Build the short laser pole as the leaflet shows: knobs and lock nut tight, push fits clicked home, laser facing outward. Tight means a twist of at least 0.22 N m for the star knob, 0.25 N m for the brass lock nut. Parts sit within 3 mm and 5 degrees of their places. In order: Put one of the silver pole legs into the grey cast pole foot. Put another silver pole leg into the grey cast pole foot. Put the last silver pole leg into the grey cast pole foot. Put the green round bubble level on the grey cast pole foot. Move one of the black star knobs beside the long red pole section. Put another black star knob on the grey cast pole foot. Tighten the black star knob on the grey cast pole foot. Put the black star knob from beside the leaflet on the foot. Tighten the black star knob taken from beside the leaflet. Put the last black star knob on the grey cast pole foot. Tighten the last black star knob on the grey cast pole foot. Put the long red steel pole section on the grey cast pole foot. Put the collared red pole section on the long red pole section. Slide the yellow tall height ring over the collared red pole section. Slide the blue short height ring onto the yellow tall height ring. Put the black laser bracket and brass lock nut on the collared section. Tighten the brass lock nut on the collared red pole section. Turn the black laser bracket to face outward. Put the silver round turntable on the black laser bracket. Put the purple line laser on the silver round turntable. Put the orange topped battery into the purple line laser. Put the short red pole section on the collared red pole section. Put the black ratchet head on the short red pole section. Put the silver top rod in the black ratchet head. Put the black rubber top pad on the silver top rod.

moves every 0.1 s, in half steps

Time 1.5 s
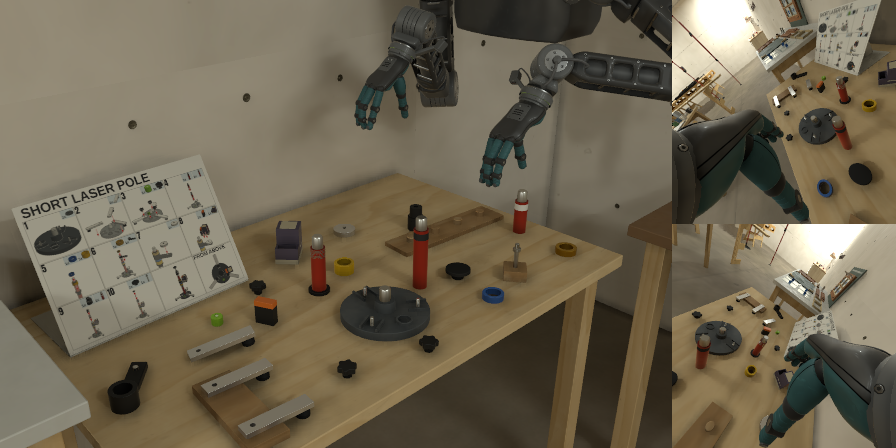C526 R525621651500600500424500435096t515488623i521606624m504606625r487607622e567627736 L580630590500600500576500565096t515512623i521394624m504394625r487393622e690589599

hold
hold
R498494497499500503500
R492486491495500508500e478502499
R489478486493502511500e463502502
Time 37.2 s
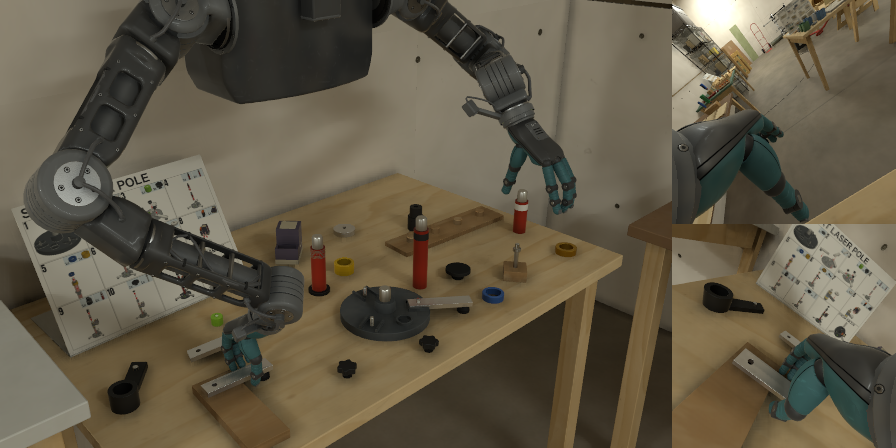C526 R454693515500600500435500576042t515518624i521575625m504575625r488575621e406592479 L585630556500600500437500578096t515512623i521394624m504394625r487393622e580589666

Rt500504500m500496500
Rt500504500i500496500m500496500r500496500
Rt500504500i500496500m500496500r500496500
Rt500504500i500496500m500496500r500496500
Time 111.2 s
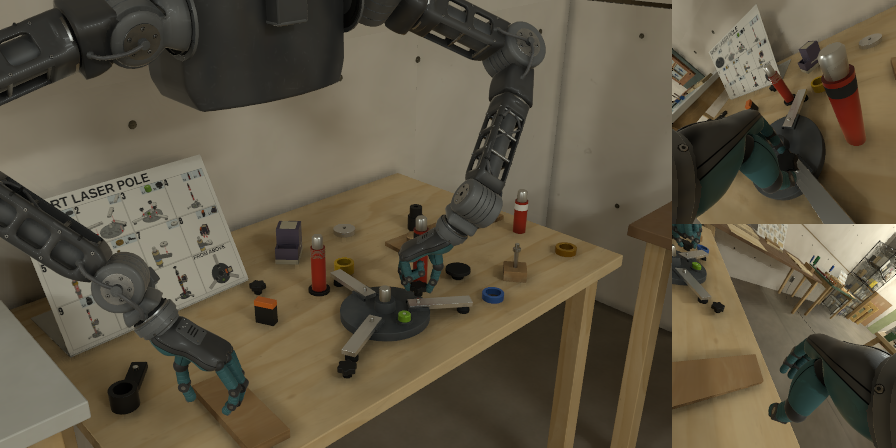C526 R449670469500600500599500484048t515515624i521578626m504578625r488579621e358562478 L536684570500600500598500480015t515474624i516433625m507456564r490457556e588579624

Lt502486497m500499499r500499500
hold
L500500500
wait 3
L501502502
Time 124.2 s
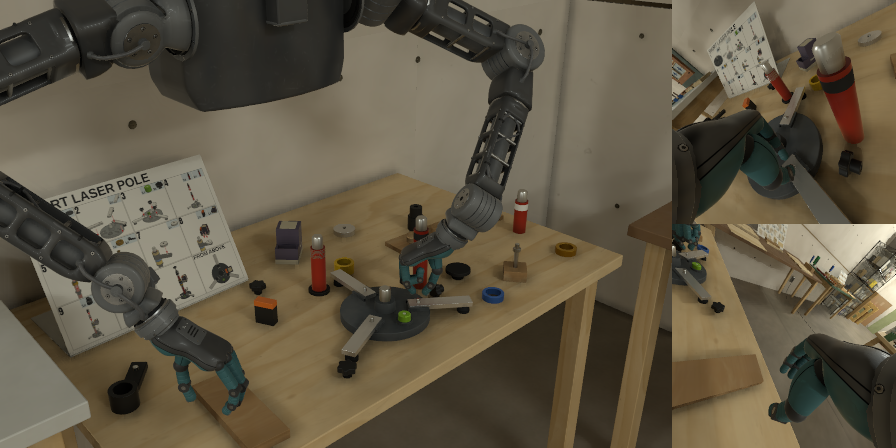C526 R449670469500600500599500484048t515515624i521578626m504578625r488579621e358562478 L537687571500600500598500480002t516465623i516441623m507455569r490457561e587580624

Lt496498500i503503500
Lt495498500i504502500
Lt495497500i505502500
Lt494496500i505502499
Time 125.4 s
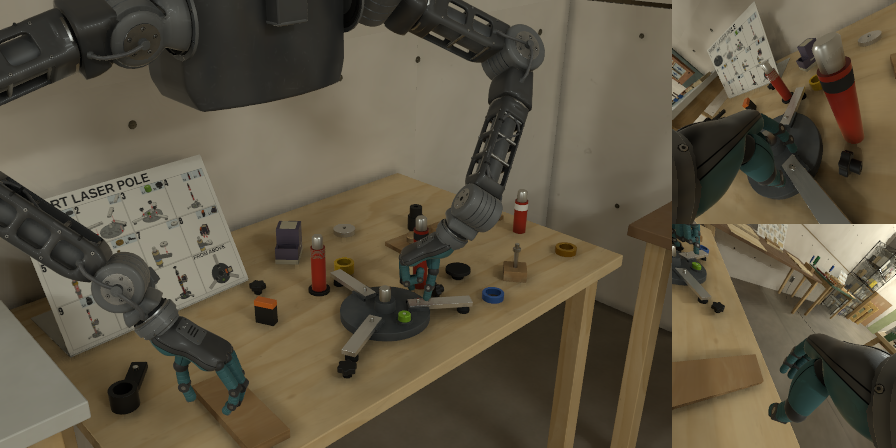C526 R449670469500600500599500484048t515515624i521578626m504578625r488579621e358562478 L537687571500600500598500480012t499472625i532435625m507455569r490457561e587580624

Lt517509500i484492500
Lt516506500i484495500
Lt510499499i491502499
Lt504492499i497508499
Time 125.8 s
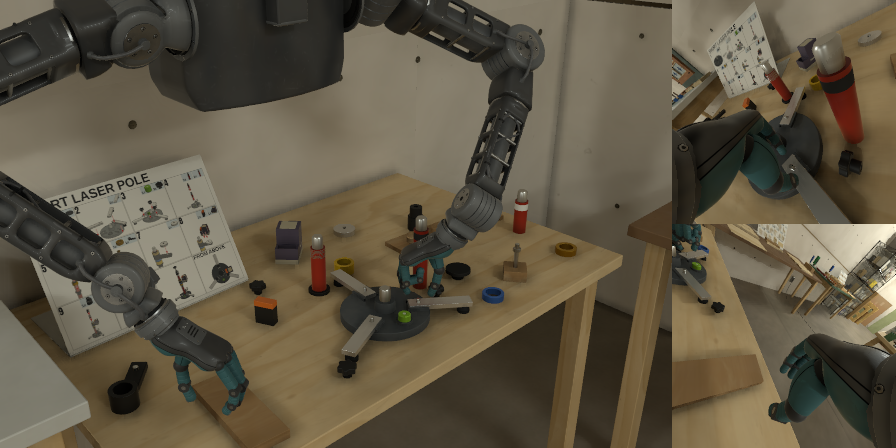C526 R449670469500600500599500484048t515515624i521578626m504578625r488579621e358562478 L537687571500600500598500480019t517477624i515430625m507455569r490457561e587580624

Lt501487498i501512498
Lt498489498i502511498
hold
hold
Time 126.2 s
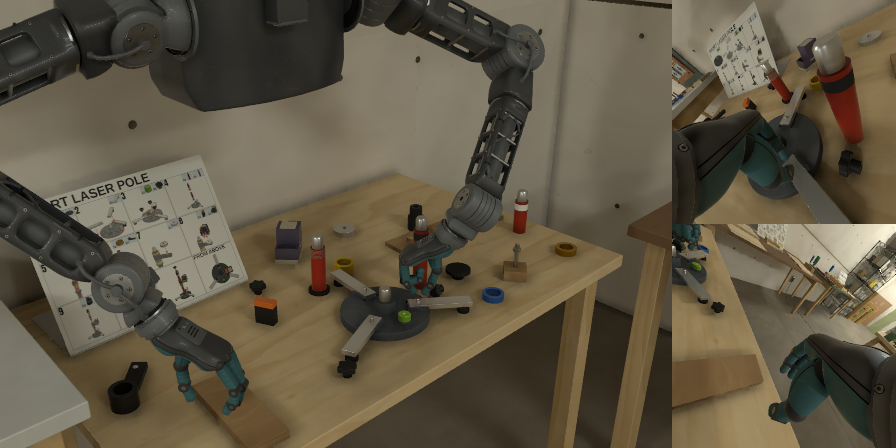C526 R449670469500600500599500484048t515515624i521578626m504578625r488579621e358562478 L537687571500600500598500480001t515465622i517443623m507455569r490457561e587580624

hold
Lt499500500
hold
Lt499500500
Lt499500500i501500500
hold
Lt501500500i500499500
Lt501505501i499494501
Lt501512502i499488502
Lt500514502i500487502
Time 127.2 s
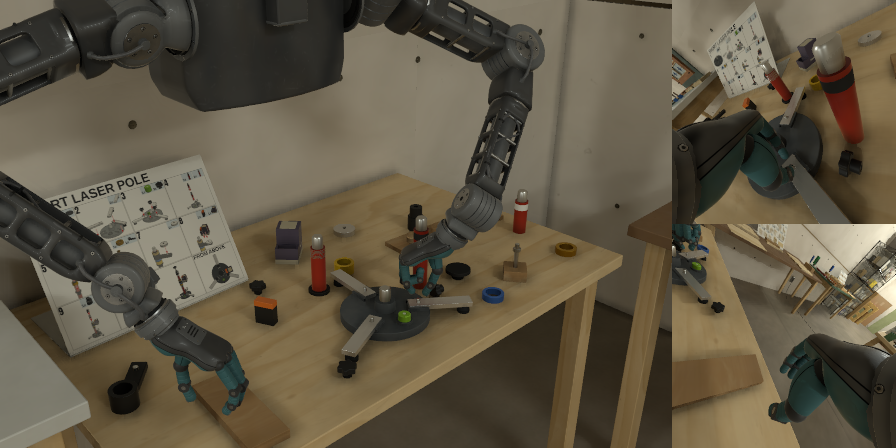C526 R449670469500600500599500484048t515515624i521578626m504578625r488579621e358562478 L537687571500600500598500480009t515469623i517437624m507455569r490457561e587580624

hold
Li499496500
Lt501501500i499499500
hold
Lt500499500
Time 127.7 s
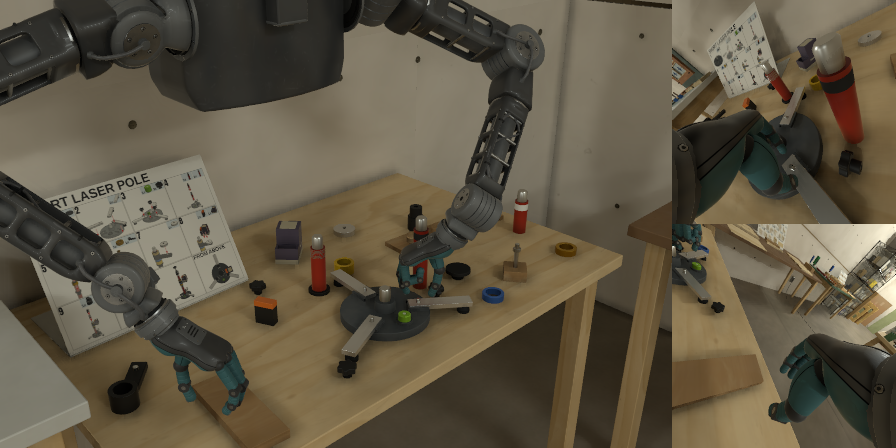C526 R449670469500600500599500484048t515515624i521578626m504578625r488579621e358562478 L537687571500600500598500480022t515479624i516428625m507455569r490457561e587580624

Li499500501m500501504r500502503
Lr500502505
Lt500505500i499495500m500501504
L498486497t500506500i500495500
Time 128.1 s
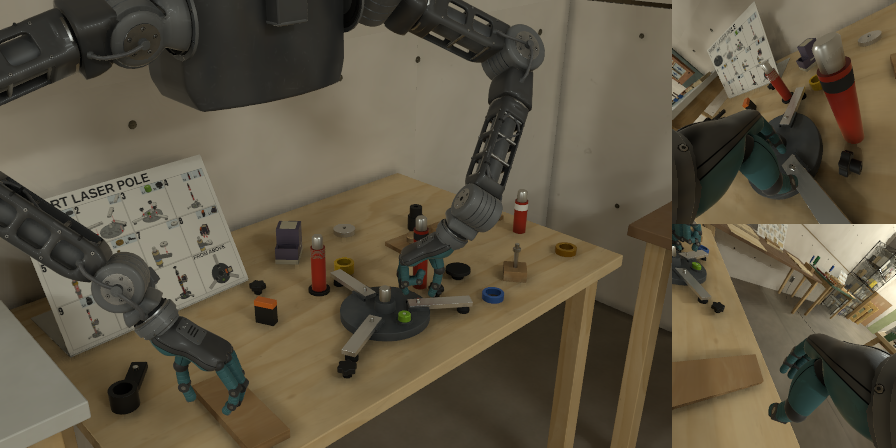C526 R449670469500600500599500484048t515515624i521578626m504578625r488579621e358562478 L537686571500600500598500480025t515481624i515425625m507456574r490459566e587580624

L495468492500502500500
L486458473i500498500
L474460455
L464472438
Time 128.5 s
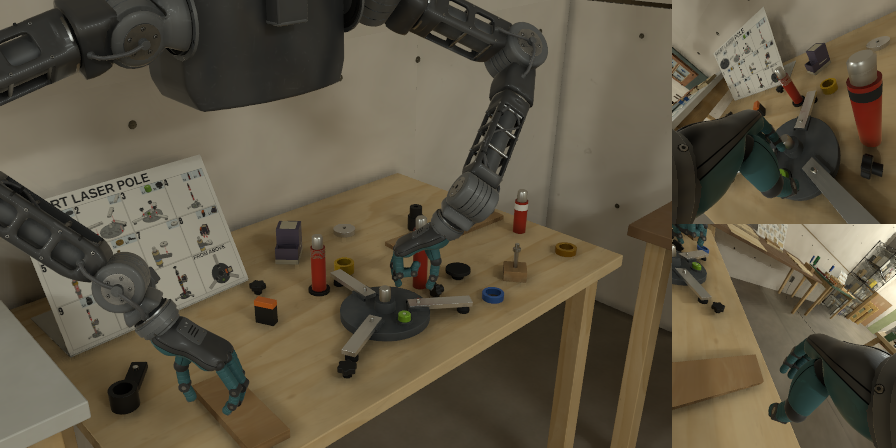C526 R449670469500600500599500484048t515515624i521578626m504578625r488579621e358562478 L533678564500600500598500479030t515484624i515422625m507456574r490459566e588579622

L459484431500502500500
L458492429
L456496429e489526429
L456498429e487524426
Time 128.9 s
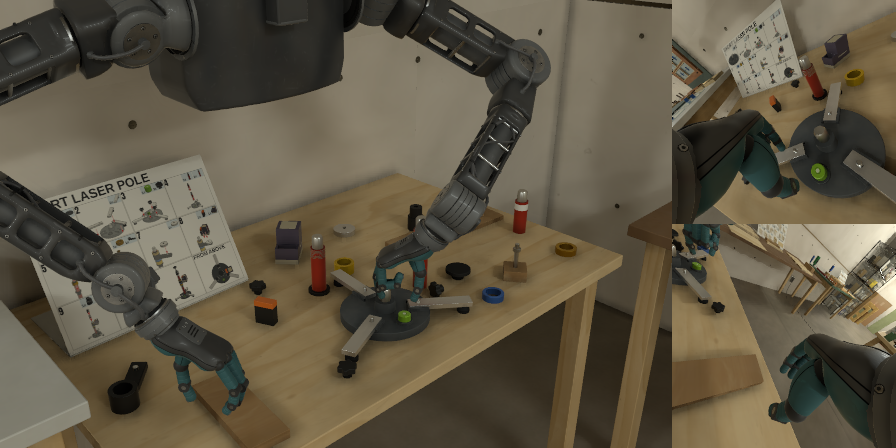C526 R449670469500600500599500484048t515515624i521578626m504578625r488579621e358562478 L523676548500600500598500479030t515484624i515422625m507456574r490459566e587585608

L456498429500502500500
L452506434
L449512437
L449516440
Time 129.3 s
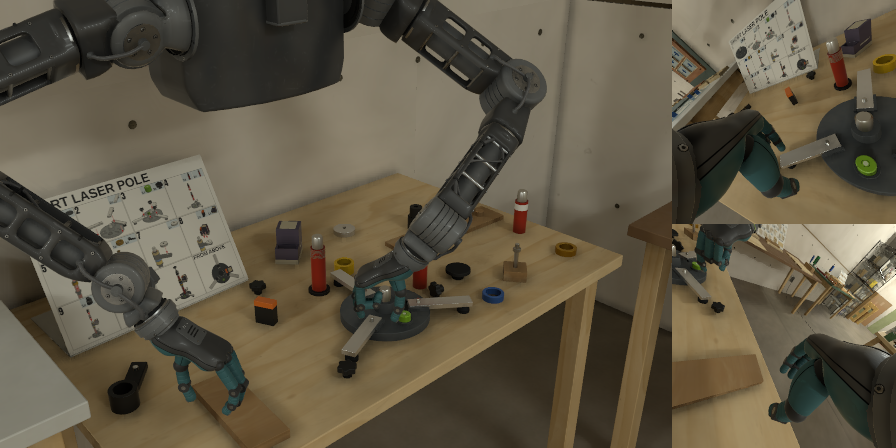C526 R449670469500600500599500484048t515515624i521578626m504578625r488579621e358562478 L513678534500600501597500478030t515484624i515422625m507456574r490459566e582591593

L448518443
L447526448
L449536452
L462536465e462520458
